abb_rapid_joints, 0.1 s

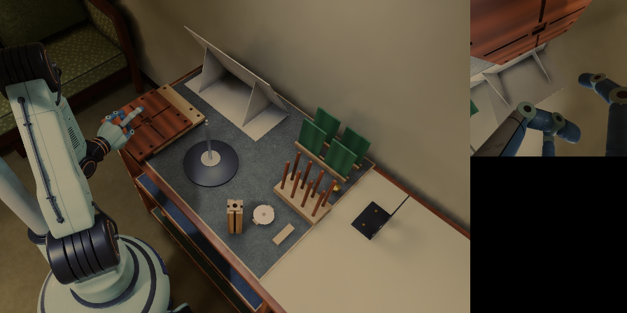R joints -70 46 137 -130 82 151, 325 378 987, 91 33 -24, 3 54 84, 76, tips 0 29 102, 47 27 147, -47 27 146. Torso joints 322. Base. Camera 52 -391 1876, 39 40 -83, 72 -69 0
MoveAbsJ [-69.5,45.9,137.2,-130.5,81.6,151.1], vmax, fine, tool0;
g_MoveTo 75.6;
Set_thumb [0.0,28.8,101.9];
Set_index [46.6,27.2,146.6];
Set_middle [-47.4,27.1,146.5];
Set_torso [321.6];
Set_base [0.0,0.0,0.0];

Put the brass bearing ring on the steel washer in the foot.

MoveAbsJ [-74.8,52.5,137.4,-130.5,86.1,146.6], vmax, fine, tool0;
g_MoveTo 75.7;
Set_thumb [0.0,28.7,102.0];
Set_index [46.9,27.7,146.4];
Set_middle [-47.1,26.9,146.5];
Set_base [0.2,0.1,0.0];
